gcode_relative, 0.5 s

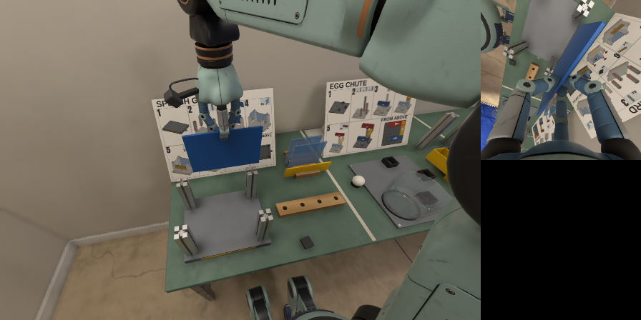R 386 166 309, -2 -1 -100, 100 -2 -2, 1, tips 0 -10 146, 6 5 145, -5 5 146. Base. Head -12 48. Camera 61 194 574, 65 -14 -74, -21 -98 0

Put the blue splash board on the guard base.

G91 G1 X-4.9 Y25.4 Z-12.2 A0.0 B0.0 C0.0 S8.2
